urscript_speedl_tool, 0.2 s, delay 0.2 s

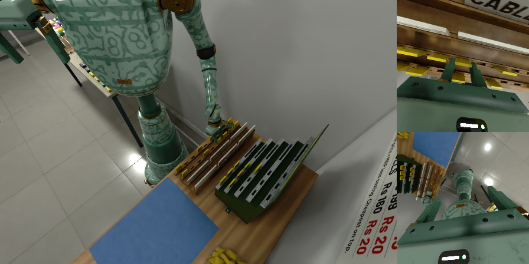R -388 244 400, 0 100 0, -100 0 3, 110. L 86 880 566, 17 97 -17, -70 0 -72, 35. Base. Camera 959, -3 82 57, 100 3 0

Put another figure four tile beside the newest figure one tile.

speedl(in_tool([0.000, 0.000, 0.000, 0.00, 0.00, 0.00]), a=5) # right
rq_move(0) # right
speedl(in_tool([0.101, 0.033, -0.161, 0.00, 0.00, 0.00]), a=5) # left
rq_move(255) # left
set_base([0.000, 0.000, 0.00])
